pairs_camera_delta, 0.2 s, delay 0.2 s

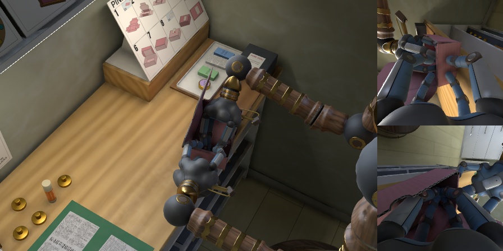R 68 86 1433, -31 94 11, -83 -22 -51, 1, tips 0 -11 181, 7 -1 177, 1 10 180, -8 1 180. L 54 93 1387, 28 -44 85, 57 79 22, 50, tips 0 35 178, 35 0 178, 0 -35 178, -31 2 176. Base. Camera 1983, 4 -64 -77

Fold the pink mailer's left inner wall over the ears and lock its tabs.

R: position x=-1 y=+9 z=-3 rotation rx=-0.4 ry=-0.4 rz=-0.3 grip=-1 thumb thumb_x=+0 thumb_y=+26 thumb_z=-17 index index_x=-31 index_y=+0 index_z=-23 middle middle_x=-1 middle_y=-37 middle_z=-28 ring ring_x=+35 ring_y=-1 ring_z=-28 | L: position x=+5 y=-4 z=+11 rotation rx=-3.6 ry=-0.4 rz=+0.9 grip=-3 thumb thumb_x=+0 thumb_y=-1 thumb_z=+0 index index_x=-2 index_y=+0 index_z=+0 middle middle_x=+0 middle_y=+2 middle_z=+0 ring ring_x=-2 ring_y=-2 ring_z=+2 | base forward=+0 left=+0 turn_left=+0.0
